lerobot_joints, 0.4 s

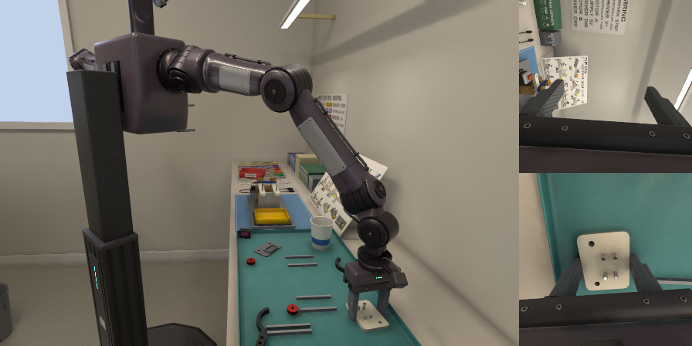R joints 50 82 -130 50 -13 33 33, 165 -734 877, 0 0 -100, -82 57 0, 62. L joints 29 107 -81 121 46 34 -12, 429 302 1241, 71 -71 0, 0 0 100, 110. Torso joints 916. Base. Camera -413 -919 1349, 72 65 -26, 67 -74 2
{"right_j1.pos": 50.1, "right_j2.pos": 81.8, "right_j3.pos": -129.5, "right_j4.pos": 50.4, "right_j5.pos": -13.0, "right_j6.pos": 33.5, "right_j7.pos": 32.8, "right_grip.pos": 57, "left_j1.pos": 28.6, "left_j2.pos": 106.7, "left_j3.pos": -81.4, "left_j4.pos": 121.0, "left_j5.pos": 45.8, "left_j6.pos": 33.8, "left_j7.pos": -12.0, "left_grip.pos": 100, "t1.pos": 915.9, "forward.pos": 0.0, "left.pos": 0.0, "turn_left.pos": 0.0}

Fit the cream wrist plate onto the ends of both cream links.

{"right_j1.pos": 50.8, "right_j2.pos": 82.1, "right_j3.pos": -129.5, "right_j4.pos": 50.9, "right_j5.pos": -13.8, "right_j6.pos": 33.2, "right_j7.pos": 32.2, "right_grip.pos": 51, "left_j1.pos": 28.6, "left_j2.pos": 106.7, "left_j3.pos": -81.4, "left_j4.pos": 121.0, "left_j5.pos": 45.8, "left_j6.pos": 33.8, "left_j7.pos": -12.0, "left_grip.pos": 100, "t1.pos": 915.9, "forward.pos": 0.0, "left.pos": 0.1, "turn_left.pos": 0.0}
